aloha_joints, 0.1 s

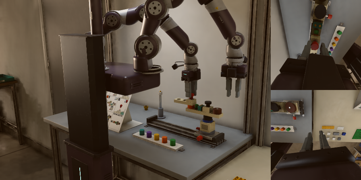R joints 58 14 34 100 0 32 110, 251 -490 282, 0 0 -100, 22 -98 0, 25. L joints -58 49 18 69 0 43 -33, 323 -231 224, 1 0 -100, -100 1 -1, 34. Torso joints 913. Base. Camera -913 -1080 623, 69 69 -24, 70 -71 -3
[-1.011, 0.851, 0.323, 1.204, -0.004, 0.756, -0.567, 0.36, 1.007, 0.250, 0.598, 1.740, 0.003, 0.551, 1.912, 0.27, 0.913, 0.000, 0.000, 0.000]

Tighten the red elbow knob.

[-1.011, 0.852, 0.324, 1.200, -0.006, 0.762, -0.104, 0.36, 1.007, 0.250, 0.598, 1.740, 0.004, 0.551, 1.911, 0.27, 0.913, 0.000, 0.000, 0.000]
